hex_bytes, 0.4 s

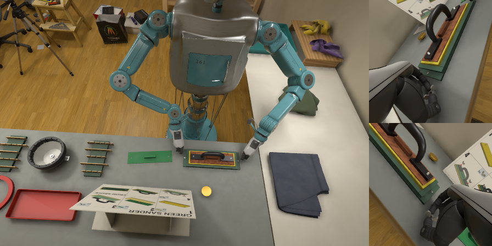R 28 1010 461, 0 100 -1, 15 -1 -99, 3, tips 18 33 107, 19 57 108, 6 45 63. L 383 1010 428, 0 100 0, 55 0 83, 2, tips 18 -34 106, 19 -58 108, 6 -45 63. Base. Camera 1857, 5 85 52, 100 -6 0

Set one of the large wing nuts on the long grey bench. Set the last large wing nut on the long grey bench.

8028057CF800800800EB37FF7B58107FF84780A8008008007FA7F97CA800800800EB480084B80F7F97B380F800800800800800800
